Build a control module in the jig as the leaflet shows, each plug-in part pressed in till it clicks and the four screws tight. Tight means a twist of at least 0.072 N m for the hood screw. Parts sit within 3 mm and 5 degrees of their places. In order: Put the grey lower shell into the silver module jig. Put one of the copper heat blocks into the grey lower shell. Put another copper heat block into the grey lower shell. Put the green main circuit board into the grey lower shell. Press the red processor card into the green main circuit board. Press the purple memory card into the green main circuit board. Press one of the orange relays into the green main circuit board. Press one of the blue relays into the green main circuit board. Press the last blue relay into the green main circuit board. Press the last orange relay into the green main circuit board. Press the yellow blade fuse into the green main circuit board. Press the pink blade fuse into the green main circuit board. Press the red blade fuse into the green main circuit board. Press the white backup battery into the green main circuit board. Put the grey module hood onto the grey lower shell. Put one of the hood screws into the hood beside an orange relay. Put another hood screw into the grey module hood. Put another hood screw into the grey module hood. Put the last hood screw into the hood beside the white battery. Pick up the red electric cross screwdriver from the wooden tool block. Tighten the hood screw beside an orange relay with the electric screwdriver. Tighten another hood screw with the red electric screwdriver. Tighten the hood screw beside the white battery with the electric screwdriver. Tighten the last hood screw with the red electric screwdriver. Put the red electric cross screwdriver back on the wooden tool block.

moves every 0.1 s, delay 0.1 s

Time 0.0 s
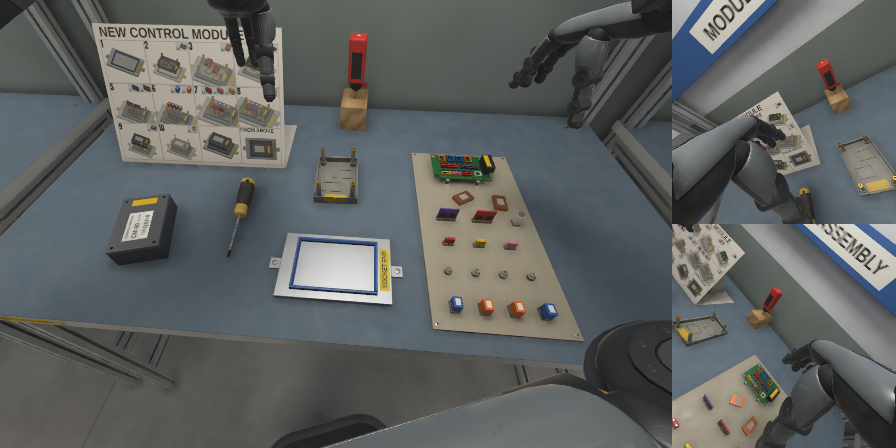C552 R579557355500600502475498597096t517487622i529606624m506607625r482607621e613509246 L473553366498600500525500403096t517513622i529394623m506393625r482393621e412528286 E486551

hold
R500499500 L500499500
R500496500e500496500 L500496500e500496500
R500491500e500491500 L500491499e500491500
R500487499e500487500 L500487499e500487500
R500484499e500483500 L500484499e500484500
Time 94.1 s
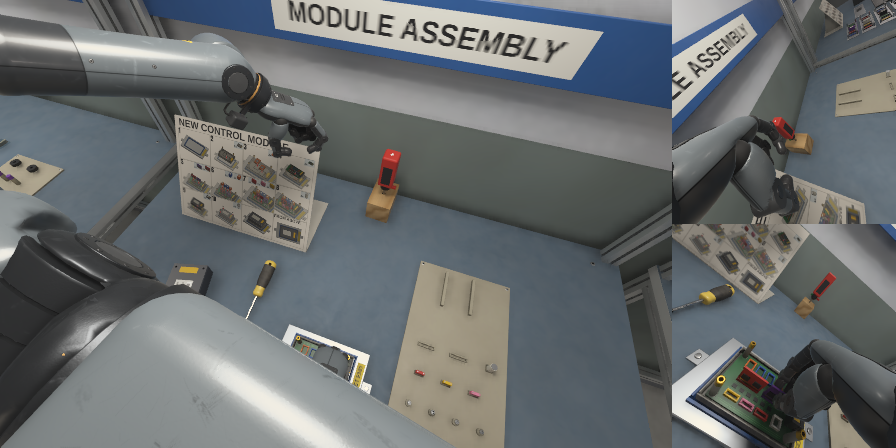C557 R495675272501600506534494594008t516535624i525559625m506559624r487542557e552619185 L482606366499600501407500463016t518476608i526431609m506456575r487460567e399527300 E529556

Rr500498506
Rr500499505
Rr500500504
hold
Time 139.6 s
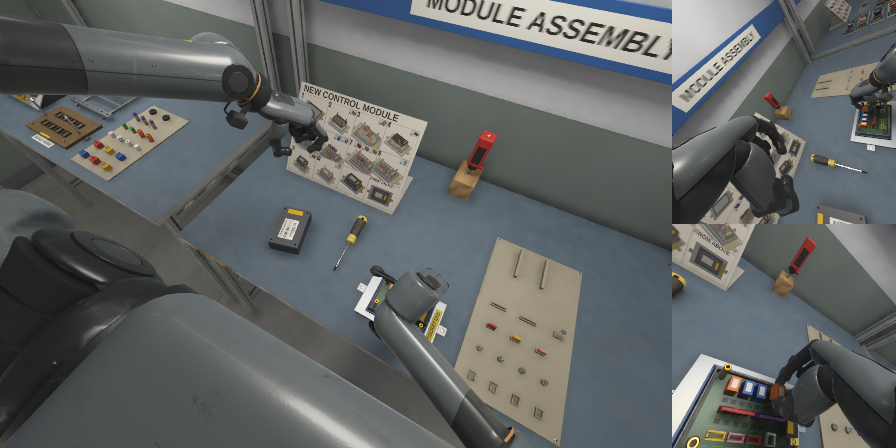C557 R552680316499600496575503567005t516532623i525561625m506545563r486542556e572620220 L482606366499600501407500463016t518476608i526431609m506456575r487460567e399527300 E529556

R500502500
hold
Rt506520493
hold
R502503500499500500500
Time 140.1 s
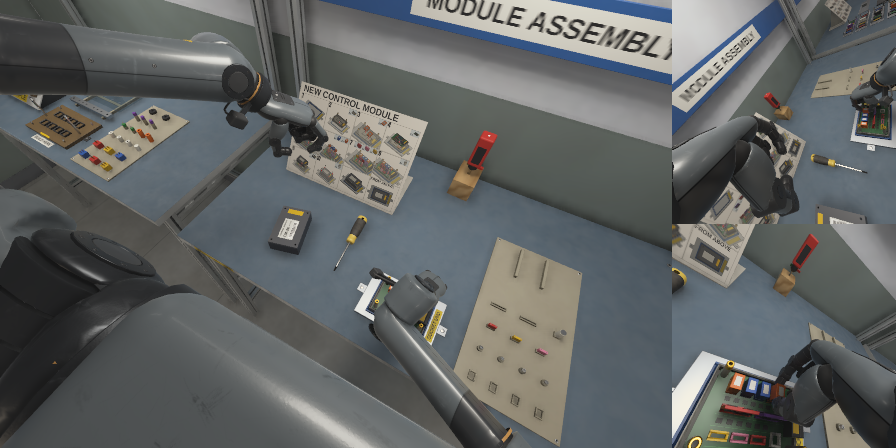C557 R552681316499600497575503567005t516532623i525561625m506545563r486542556e572620220 L482606366499600501407500463016t518476608i526431609m506456575r487460567e399527300 E529556

R503505500497500500500
R502504500
hold
R501500500
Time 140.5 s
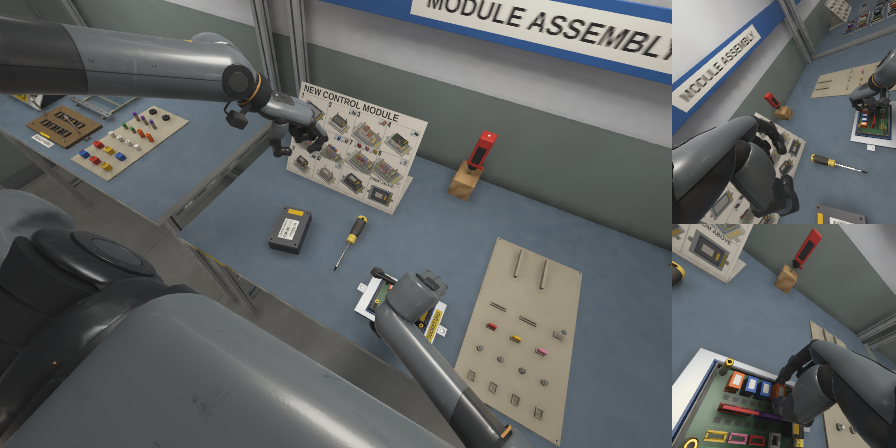C557 R552683316499600494575505566005t516532623i525561625m506545563r486542556e572620221 L482606366499600501407500463016t518476608i526431609m506456575r487460567e399527300 E529556

hold
R500500500500499501500
R500502500
R500504501500498501500
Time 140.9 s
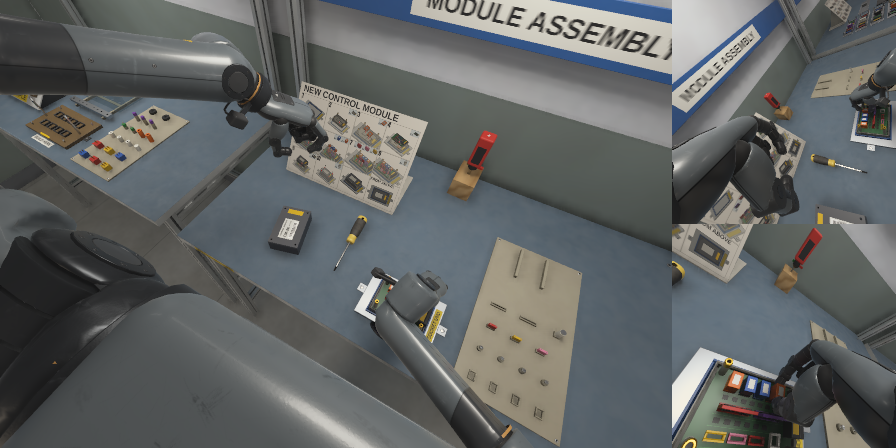C557 R552683316499600494574505567005t516532623i525561625m506545563r486542556e572620221 L482606366499600501407500463016t518476608i526431609m506456575r487460567e399527300 E529556

R500505501
R501506500
R501508500
R500509500499500500500
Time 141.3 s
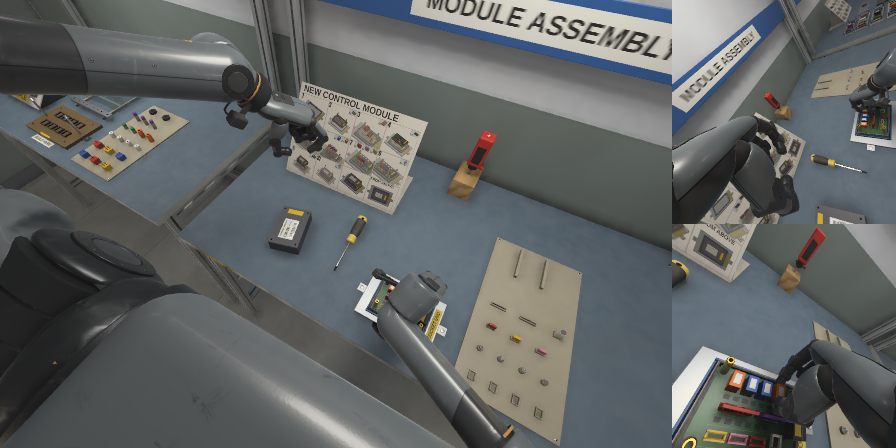C557 R553684317498600494573505568005t516531623i525560624m506545563r486542556e572620221 L482606366499600501407500463016t518476608i526431609m506456575r487460567e399527301 E529556

R500508500
Rt507520493
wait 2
R501503500t503511498i499490497
R501500501t499500500i500500501
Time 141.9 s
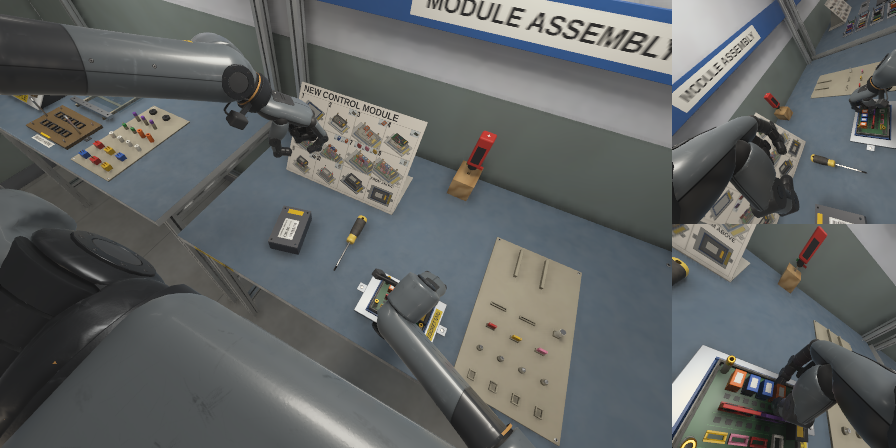C557 R553685317498600494573506568005t516531623i525560624m506545563r486542556e572620222 L482606366499600501407500463016t518476608i526431609m506456575r487460567e399527301 E529556

R501500501t500499500i500501500
hold
hold
R500500500
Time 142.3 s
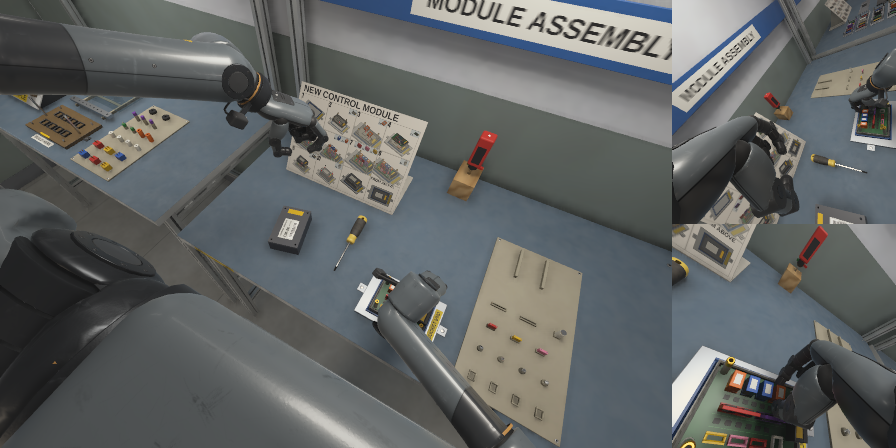C557 R553685317498600493573506568008t515528623i525561625m506545563r486542556e572620221 L482606366499600501407500463016t518476608i526431609m506456575r487460567e399527300 E529556

R500498500
R500489500t501502500
R500479500e506498498
R504470498
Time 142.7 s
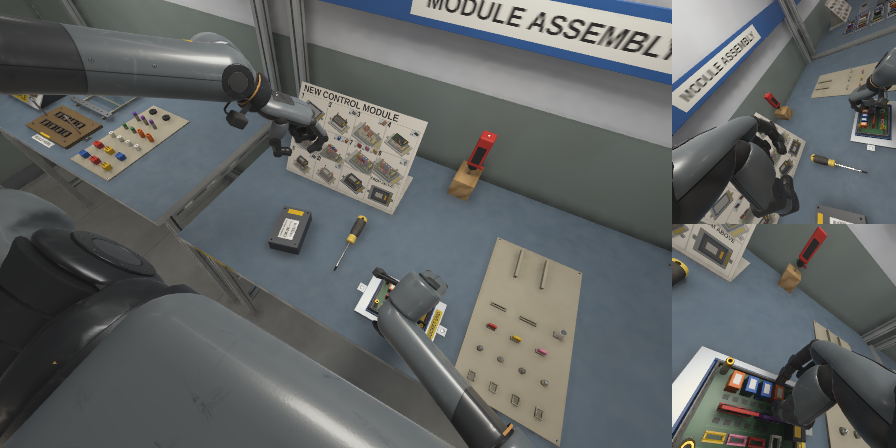C557 R553683317498600493573506568009t516528623i525562624m506545563r486542556e572620221 L482606366499600501407500463016t518476608i526431609m506456575r487460567e399527300 E529556

R511467496501500499500i500501500m500499505r500499504
R526479490502501499500t500499500i500502500m500500506r500498506
R540494484503501498500t501500500m500499511r500498510
R548502481504501498500t501504499i500497499m500500507r500499506e525492470
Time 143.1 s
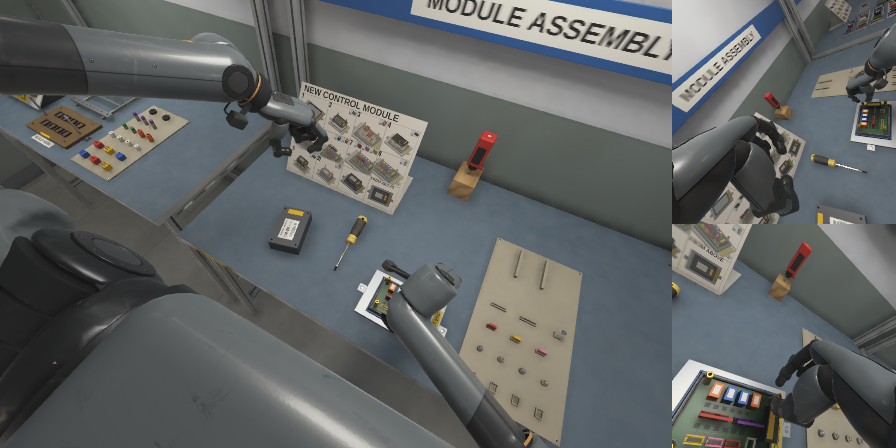C557 R559671315499600495573504568007t516530623i525562624m506544567r487541560e577619217 L482606366500600501407500463016t518476608i526431609m506456575r487460567e399527300 E529556

R550505480505501498500t500501500i500500501m500500505r500500504e526489469
R549506481505501498500t500503500i500498500m500500501e522488471
R548506482504501498500t501507498i500494498m500500498r500500498e519488473
R548506481504501498500t500499500i500501500m500500501r500500501e518486473
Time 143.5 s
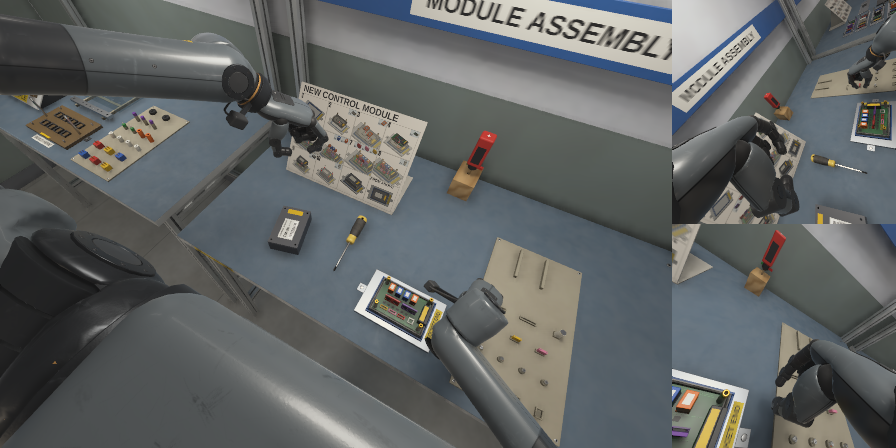C557 R577673308501600501574498567005t517531623i525562625m506544574r487540566e588615204 L482606366499600501407500463016t518476608i526431609m506456575r487460567e399527300 E529556

R548506479504502498500t500497501m500500501r500500501e516485473
R548506480504502498500e514485476
R546507482504501498500e512485479
R537510485504501498500e507489485
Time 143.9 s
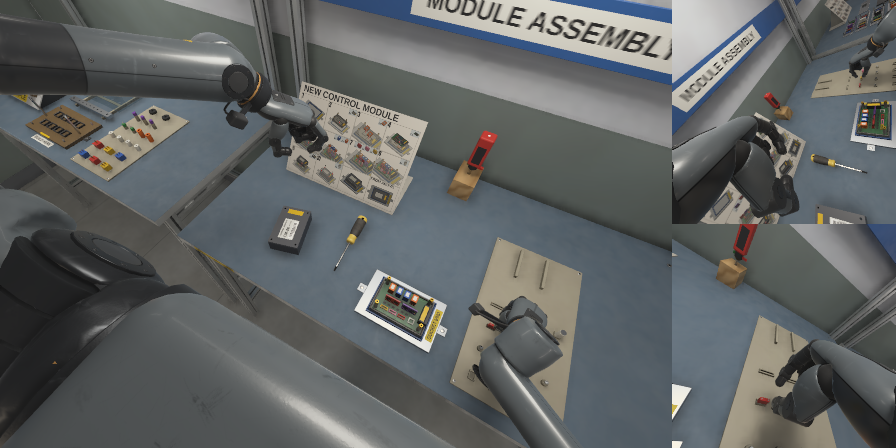C557 R602676299505600508576491565006t517531623i525562625m506544575r487540567e595608192 L482606366500600501407500463016t518476608i526431609m506456575r487460567e399527300 E529556

R527513488
R516517493501500499500
R507519497501500499500
R502518499
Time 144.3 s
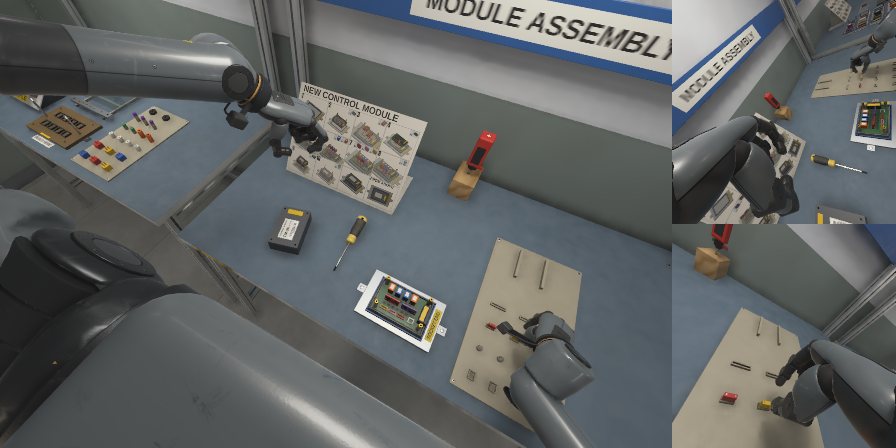C557 R614681294506599512576488564007t517530624i525563625m506544575r487540567e597606189 L482606366499600501407500463016t518476608i526431609m506456575r487460567e399527300 E529556

R500514499
R500507500
hold
R500500500
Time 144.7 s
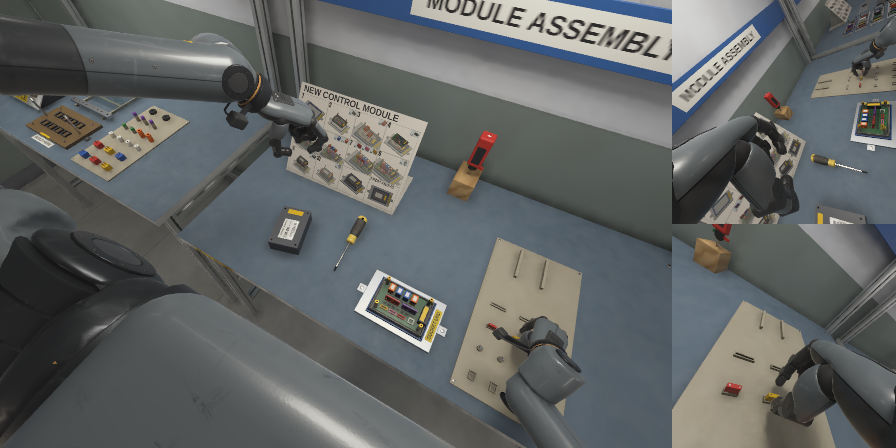C557 R615687294507599512576487564007t517530624i525563625m506544575r487540567e595608190 L482606366499600501407500463016t518476608i526431609m506456575r487460567e399527300 E529556

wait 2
R499503499
R499507499501501500500
R499508499
R500506499
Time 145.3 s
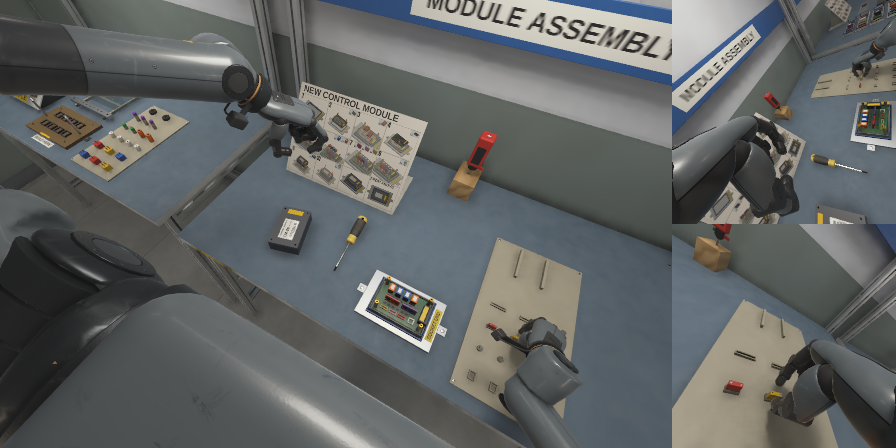C557 R614688294507599512576487564007t517530624i525563625m506544575r487540567e594608190 L482606366499600501407500463016t518476608i526431609m506456575r487460567e399527300 E529556

R500503500
hold
hold
Rt500504500i500498500
Rt500506500i500496500
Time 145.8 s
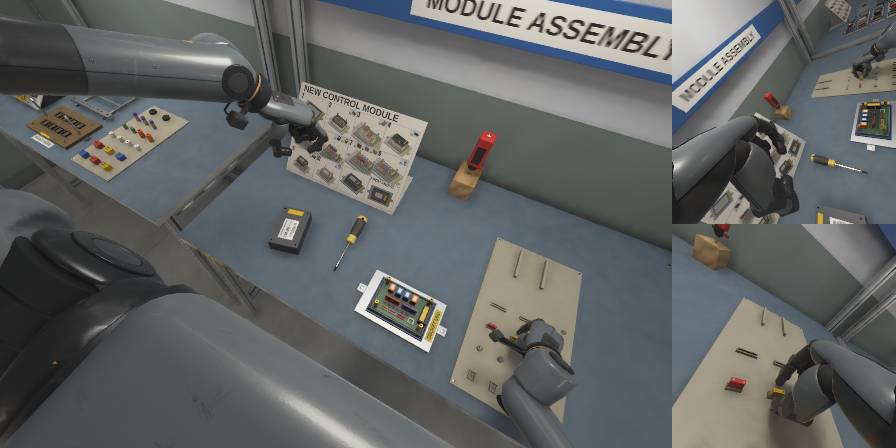C557 R614691294507599513576486563007t517530624i525563625m506544575r487540567e593609190 L482606366499600501407500463016t518476608i526431609m506456575r487460567e399527300 E529556

R501501499t500506500
Rt500505500i500496500
R500500500t500505500i500496500
Rt500505500i500496500
